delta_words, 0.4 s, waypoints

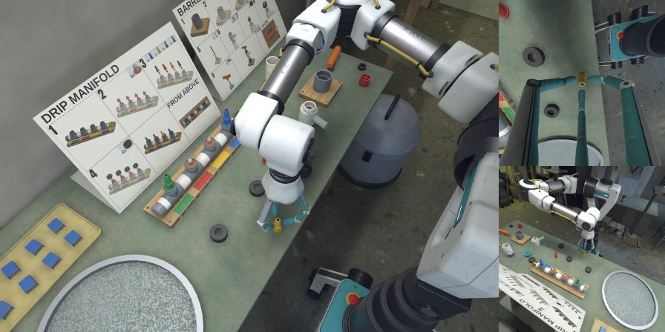R 72 773 385, 0 100 0, 29 0 -96, 27, tips 0 -19 199, 17 10 199, -17 10 200. Base. Camera 827, 1 82 57, 100 -1 0

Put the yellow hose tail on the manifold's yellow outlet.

R down 11 near 1 tipaway 0 open 1t500500500i500500500m500500500 B500500500
